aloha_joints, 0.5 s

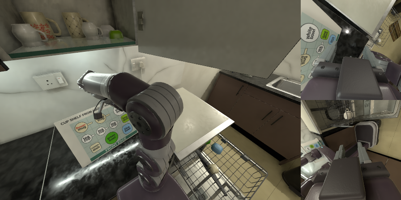R joints 59 39 9 94 -157 -79 109, 289 -404 915, 1 70 -71, -1 -71 -70, 42. L joints 112 -2 -7 114 -155 -88 87, 62 437 1150, 47 -1 -88, 34 -92 19, 84. Torso joints 637. Base. Head 60 40. Camera -18 73 1523, 38 66 -64, 87 -50 0
[1.956, -0.043, -0.119, 1.986, -2.700, -1.531, 1.518, 0.89, 1.025, 0.675, 0.158, 1.644, -2.748, -1.374, 1.907, 0.45, 0.637, 0.000, 0.000, 0.000, 1.047, 0.698]

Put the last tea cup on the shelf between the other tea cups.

[1.551, 0.101, -0.012, 2.017, -2.708, -1.591, 1.382, 0.89, 1.025, 0.675, 0.159, 1.643, -2.748, -1.374, 1.907, 0.45, 0.637, 0.000, 0.000, 0.000, 1.046, 0.698]
